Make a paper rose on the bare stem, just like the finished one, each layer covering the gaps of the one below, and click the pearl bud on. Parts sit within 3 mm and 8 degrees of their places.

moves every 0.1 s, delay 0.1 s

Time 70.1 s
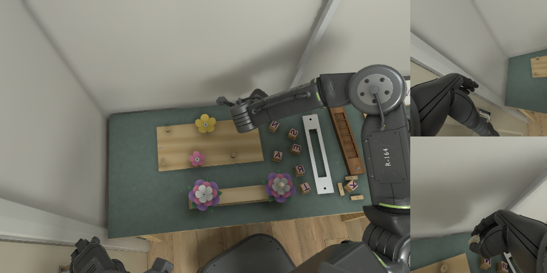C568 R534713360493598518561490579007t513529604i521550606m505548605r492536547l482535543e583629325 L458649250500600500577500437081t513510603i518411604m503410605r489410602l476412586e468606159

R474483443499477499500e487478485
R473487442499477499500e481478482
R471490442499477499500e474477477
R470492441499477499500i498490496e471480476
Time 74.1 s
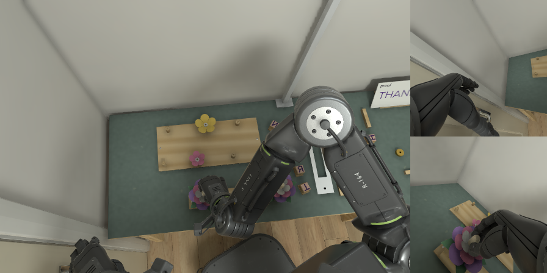C568 R500715293487599504471493595007t513529604i520550605m505547605r492536547l482535543e552624309 L458649250500600500577500437081t513510603i518411604m503410605r489410602l476412586e468606159

R502504499e499508504
Re500508505
hold
hold
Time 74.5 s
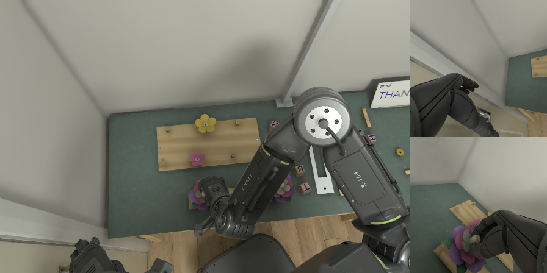C568 R500715293487599504471493595007t513529604i520550605m505547605r492536547l482535543e552625310 L458649249500600500577500437081t513510603i518411604m503410605r489410602l476412586e468606159

hold
R501500500
hold
R501500500
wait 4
R501500500
Rt501510497i498491497m500497499
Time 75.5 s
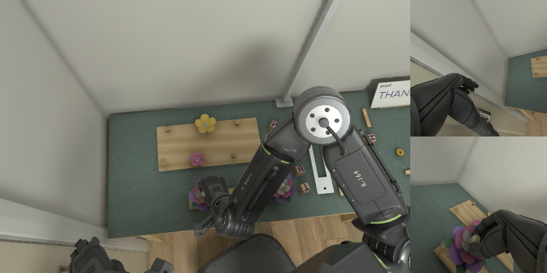C568 R500715293487599504471493595007t513529604i520550606m505547605r492536547l482535543e552625311 L458649250500600500577500437081t513510603i518411604m503410605r489410602l476412586e468606159

Rt500503499i499497499m500499499
Rt500499500i500501500m500501500
Rt500499500i500502500m500502500
Rt500499500i500502500m500502500
Rt500498500i500502500m500503500
Rt500495500i500504500m500507500r500500501l500500501
Rl500498502
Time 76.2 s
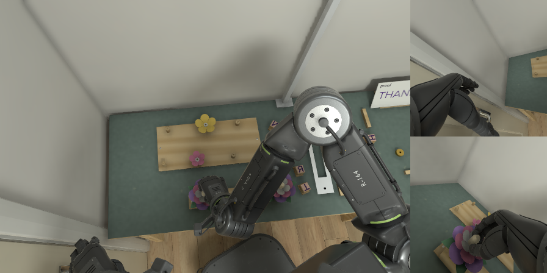C568 R500715293487599504471493595013t512526604i520554606m505551605r492536547l482535543e552626311 L458649250500600500577500437081t513510603i518411604m503410605r489410602l476412586e468606159

R502499499t500498500i500501500r500498505l501498505
Rr500499503l500499503
R501498499r500498504
R501494500m501500500r500499503l500500501e500491494
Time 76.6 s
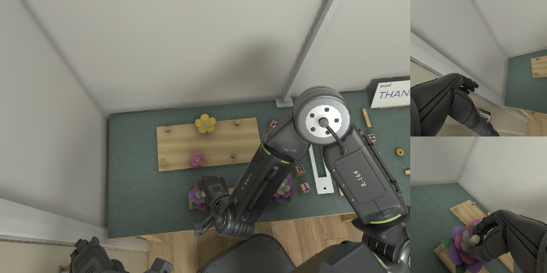C568 R500715293487599503471493595020t512523604i520556606m505556605r492534551l482534547e552626311 L458649250500600500577500437081t513510603i518411604m503410605r489410602l476412586e468606159

R501488500t500497500i500503500m501502500e503486493
R502476502t500491500i500509500m500508500r500500502l500500501e512479494
R504465506t500486500i500514500m500513500l500500501e521469491
R507456514t500483500i500516500m500517500r500500501l500500501e532462490
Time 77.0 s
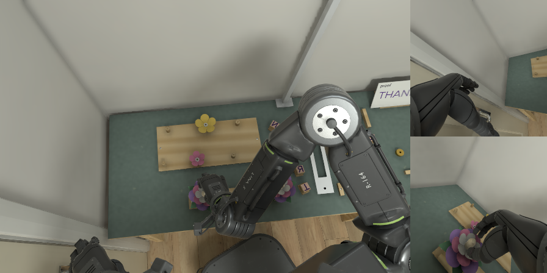C568 R500710293487599504471493596030t512518605i520561606m505561605r492533554l482534548e554621309 L457649250500600500577500437081t513510603i518411604m503410605r489410602l476412586e468606159

R510453521i500512500l501499502e540464494
R511458525
R510466527
R510476525
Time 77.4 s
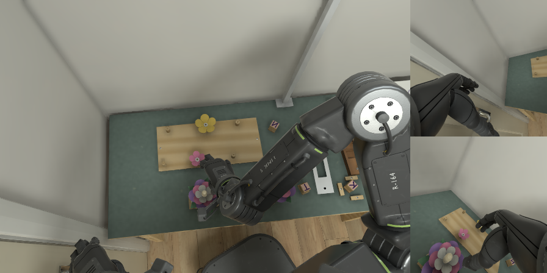C568 R503695300487599503471493595059t512504605i520575606m506575605r492533555l482533550e566610307 L458649249500600500577500437081t513510603i518411604m503410605r489410602l476412586e468606159

R509483521
R507488515
R505492509
R503495504
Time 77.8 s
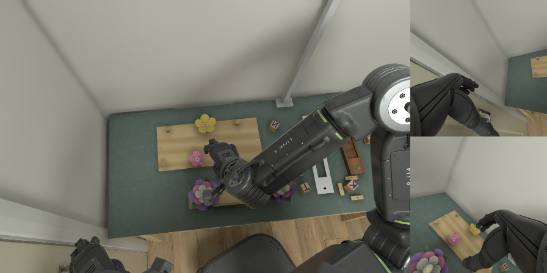C568 R505689307487599503471493595060t512503605i520576606m506576605r492533555l482533550e576608309 L458649250500600500577500437081t513510603i518411604m503410605r489410602l476412586e468606159

hold
hold
hold
hold
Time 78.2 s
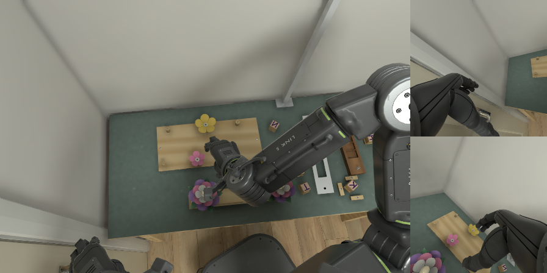C568 R505688308487599503471493595060t512503605i520576606m506576605r492533555l482533550e578607310 L458649250500600500577500437081t513510603i518411604m503410605r489410602l476412586e468606159

hold
hold
hold
hold
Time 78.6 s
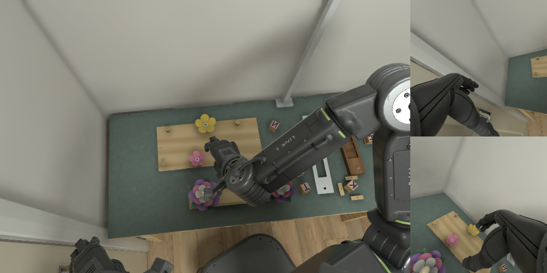C568 R505688308487599504471493595060t512503605i520576606m506576605r492533555l482533550e578607310 L458649250500600500577500437081t513510603i518411604m503410605r489410602l476412586e468606159

hold
hold
hold
hold
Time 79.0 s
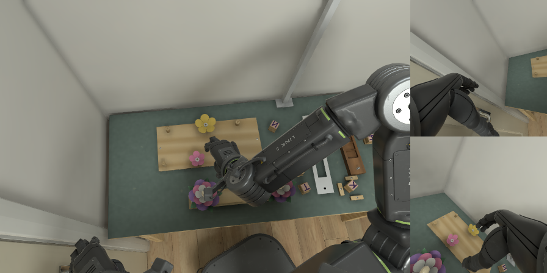C568 R505688308487599504471493595060t512503605i520576606m506576605r492533555l482533550e578607310 L458649250500600500577500437081t513510603i518411604m503410605r489410602l476412586e468606159

done
